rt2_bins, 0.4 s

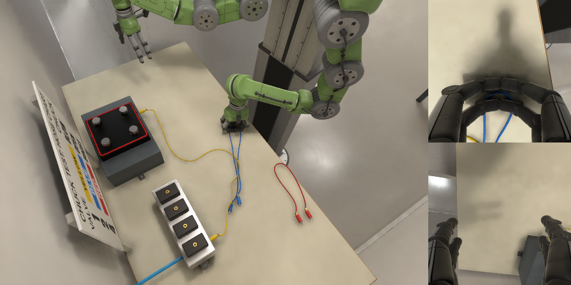R 377 -416 186, 0 0 -100, 0 100 0, 126, tips 18 -74 147, 18 74 147, -18 74 147, -18 -74 147. L 239 48 -2, 1 1 -100, -85 52 0, 0, tips 18 8 130, 18 -4 131, -18 -5 131, -18 6 131. Base. Camera 700 440 895, -34 -38 -86, -76 65 1

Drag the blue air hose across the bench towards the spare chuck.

0 128 128 128 128 128 128 0 128 128 128 128 128 128 128 128 128 128 128 128 125 121 129 128 129 131 255 128 128 128 128 128 128 128 128 128 128 128 128 128 128 128
